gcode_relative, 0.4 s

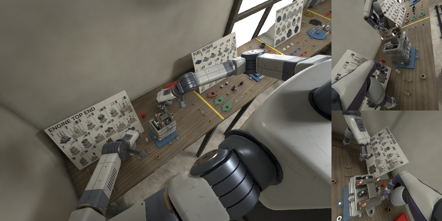R 482 80 231, 0 2 -100, 68 74 2, 0, tips 10 54 117, 18 47 122, 6 45 64, -10 42 57, -21 41 52. L 418 298 169, 0 0 -100, -67 74 0, 81, tips 15 2 124, 24 -95 125, 6 -95 125, -10 -40 66, -21 -39 59. Base. Camera 88 344 950, 44 -31 -84, -58 -82 0

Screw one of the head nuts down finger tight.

T1 G91 G1 X0.0 Y0.0 Z0.0 A0.0 B0.0 C0.0 S19.2
T1 M100 (thumb) -2.2 -25.3 4.7
T1 M100 (index) -3.5 24.6 5.8
T1 M100 (middle) 0.0 -3.0 5.1
T1 M100 (ring) 0.1 -1.3 4.7
T1 M100 (little) 0.0 -1.6 3.4
M100 (base) 0.0 -0.3 0.0
